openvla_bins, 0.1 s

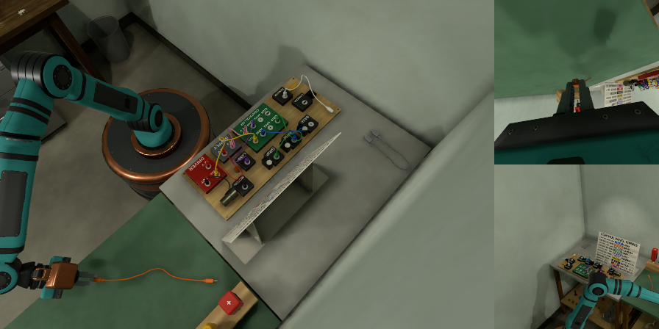R -473 351 936, 80 27 53, 2 -90 43, 11. Camera 1019, -7 -43 -90

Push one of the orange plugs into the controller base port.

122 131 132 128 129 129 0
